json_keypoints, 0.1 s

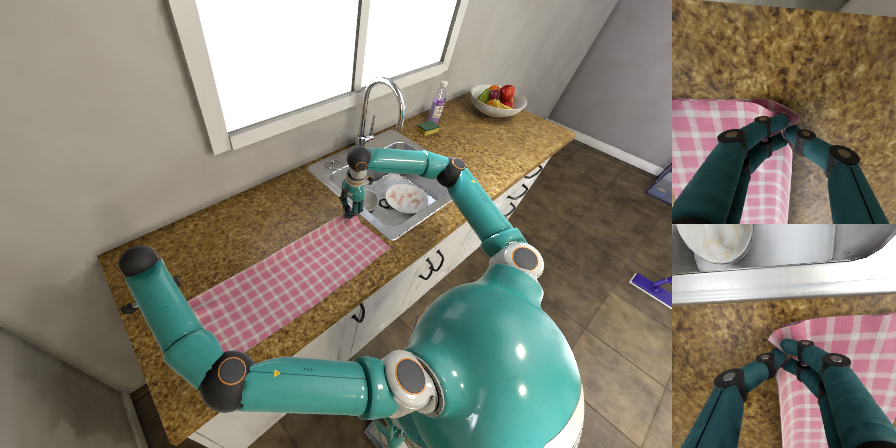R 582 -74 960, 7 0 -100, -100 0 -7, 0, tips 0 -6 146, 12 4 146, -12 3 147. L 583 522 960, 7 0 -100, 100 -1 7, 0, tips 0 9 145, 12 -3 146, -12 -2 146. Camera 60 464 1722, 49 -45 -74, -64 -77 5
{"right": {"points": [574.1, -74.3, 1079.3, 592.0, -73.9, 960.3, 572.1, -73.9, 958.9], "thumb": [0.0, -6.2, 145.8], "index": [11.5, 4.1, 146.2], "middle": [-11.5, 3.4, 146.8]}, "left": {"points": [574.8, 522.9, 1079.9, 592.7, 522.3, 960.9, 572.7, 522.5, 959.5], "thumb": [0.0, 8.7, 144.5], "index": [11.5, -3.3, 145.7], "middle": [-11.5, -2.1, 146.2]}}

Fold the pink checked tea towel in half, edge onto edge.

{"right": {"points": [538.6, -74.5, 1116.7, 567.1, -74.4, 999.7, 547.4, -74.3, 996.6], "thumb": [0.0, 23.5, 126.7], "index": [11.5, -18.1, 134.1], "middle": [-11.5, -20.8, 133.4]}, "left": {"points": [539.0, 523.4, 1117.2, 568.0, 522.5, 1000.3, 548.2, 522.7, 997.1], "thumb": [0.0, -18.7, 127.7], "index": [11.5, 17.1, 133.8], "middle": [-11.5, 19.8, 133.2]}}
